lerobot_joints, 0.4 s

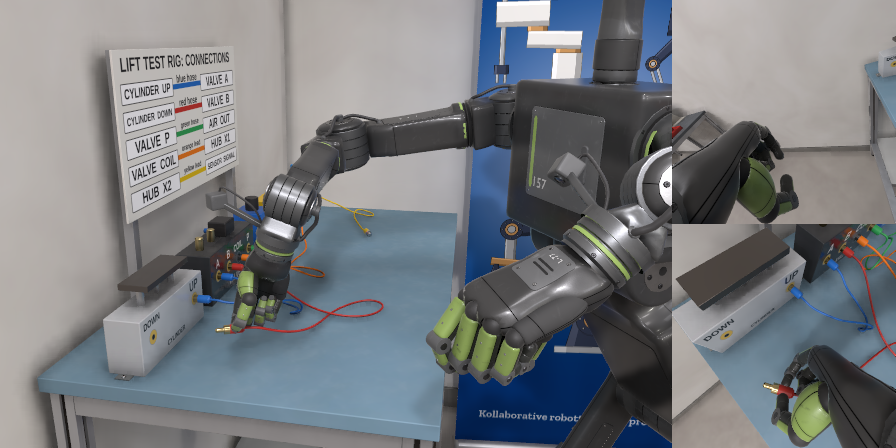R joints 81 21 -92 80 -117 84 -11, 591 -75 60, 41 45 -80, -6 -86 -51, 2, tips 18 34 106, 20 58 107, 6 45 63, -10 43 56, -22 41 51. L joints 64 93 -59 125 76 -50 42, 436 345 200, 13 -21 -97, -99 0 -14, 12, tips 17 -28 106, 17 -66 108, 7 -44 74, -10 -40 66, -21 -39 60. Torso joints 449. Base. Camera 704 769 487, -29 -91 -29, -95 31 0
{"right_j1.pos": 81.3, "right_j2.pos": 20.7, "right_j3.pos": -92.0, "right_j4.pos": 80.5, "right_j5.pos": -116.8, "right_j6.pos": 83.6, "right_j7.pos": -11.0, "right_grip.pos": 2, "right_thumb_x.pos": 17.9, "right_thumb_y.pos": 34.4, "right_thumb_z.pos": 105.8, "right_index_x.pos": 19.7, "right_index_y.pos": 57.6, "right_index_z.pos": 107.5, "right_middle_x.pos": 6.5, "right_middle_y.pos": 45.2, "right_middle_z.pos": 62.7, "right_ring_x.pos": -10.0, "right_ring_y.pos": 42.8, "right_ring_z.pos": 56.3, "right_little_x.pos": -21.8, "right_little_y.pos": 41.2, "right_little_z.pos": 51.1, "left_j1.pos": 64.0, "left_j2.pos": 92.7, "left_j3.pos": -59.1, "left_j4.pos": 124.5, "left_j5.pos": 75.6, "left_j6.pos": -50.1, "left_j7.pos": 41.8, "left_grip.pos": 12, "left_thumb_x.pos": 16.9, "left_thumb_y.pos": -28.3, "left_thumb_z.pos": 106.4, "left_index_x.pos": 17.5, "left_index_y.pos": -65.9, "left_index_z.pos": 107.7, "left_middle_x.pos": 6.5, "left_middle_y.pos": -43.7, "left_middle_z.pos": 73.7, "left_ring_x.pos": -9.9, "left_ring_y.pos": -40.0, "left_ring_z.pos": 65.8, "left_little_x.pos": -21.4, "left_little_y.pos": -39.2, "left_little_z.pos": 59.5, "t1.pos": 448.7, "forward.pos": 0.0, "left.pos": 0.0, "turn_left.pos": 0.0}

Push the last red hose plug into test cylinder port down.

{"right_j1.pos": 78.9, "right_j2.pos": 18.8, "right_j3.pos": -88.6, "right_j4.pos": 72.7, "right_j5.pos": -116.4, "right_j6.pos": 80.9, "right_j7.pos": -0.5, "right_grip.pos": 0, "right_thumb_x.pos": 19.9, "right_thumb_y.pos": 43.5, "right_thumb_z.pos": 101.8, "right_index_x.pos": 20.5, "right_index_y.pos": 48.8, "right_index_z.pos": 102.9, "right_middle_x.pos": 6.5, "right_middle_y.pos": 45.2, "right_middle_z.pos": 62.6, "right_ring_x.pos": -9.7, "right_ring_y.pos": 42.5, "right_ring_z.pos": 56.7, "right_little_x.pos": -21.8, "right_little_y.pos": 42.2, "right_little_z.pos": 51.1, "left_j1.pos": 64.0, "left_j2.pos": 92.8, "left_j3.pos": -59.1, "left_j4.pos": 124.6, "left_j5.pos": 75.6, "left_j6.pos": -50.1, "left_j7.pos": 41.8, "left_grip.pos": 12, "left_thumb_x.pos": 16.8, "left_thumb_y.pos": -27.5, "left_thumb_z.pos": 106.2, "left_index_x.pos": 17.0, "left_index_y.pos": -66.1, "left_index_z.pos": 107.7, "left_middle_x.pos": 6.5, "left_middle_y.pos": -44.1, "left_middle_z.pos": 72.9, "left_ring_x.pos": -10.0, "left_ring_y.pos": -39.9, "left_ring_z.pos": 65.8, "left_little_x.pos": -20.8, "left_little_y.pos": -39.3, "left_little_z.pos": 59.1, "t1.pos": 448.7, "forward.pos": 0.0, "left.pos": 0.1, "turn_left.pos": 0.0}
